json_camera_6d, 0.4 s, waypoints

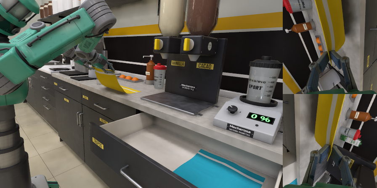R -181 -142 1041, 56 42 71, 43 -88 18, 3. L -341 -189 1196, 57 42 71, -43 89 -18, 3. Base. Camera 1188, 4 -97 -25
{"right": {"position": [-0.181, -0.142, 1.041], "rotation": [-0.705, -0.207, 0.679, 0.432, -0.884, 0.179], "gripper": 0.003}, "left": {"position": [-0.341, -0.189, 1.196], "rotation": [0.703, 0.201, -0.683, -0.427, 0.886, -0.180], "gripper": 0.003}, "base": [0.000, 0.000, 0.000]}

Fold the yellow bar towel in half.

{"right": {"position": [-0.177, -0.232, 1.017], "rotation": [-0.705, -0.205, 0.679, 0.441, -0.876, 0.193], "gripper": 0.000}, "left": {"position": [-0.338, -0.279, 1.173], "rotation": [0.702, 0.207, -0.681, -0.442, 0.877, -0.190], "gripper": 0.000}, "base": [0.000, 0.000, 0.000]}
